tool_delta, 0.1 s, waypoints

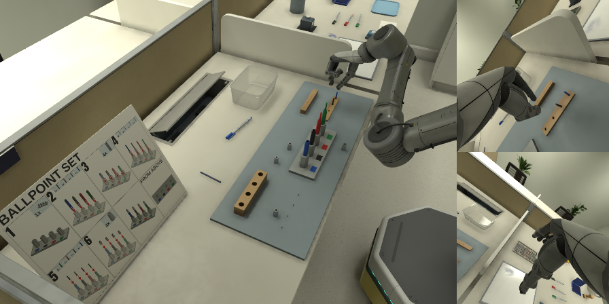R 478 448 1380, 0 100 0, -89 0 46, 104, tips 9 -10 133, 25 112 135, 7 113 135, -11 113 131. L 371 747 1130, -20 97 -10, 68 7 -73, 5, tips 16 -35 134, 17 -66 136, 7 -47 80, -11 -44 71. Base. Camera 865, 0 69 73, 100 -1 0

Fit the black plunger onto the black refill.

R501500500500500500500 L518500539502500500501t500500500i500500500m500500500r500500500 B501500500
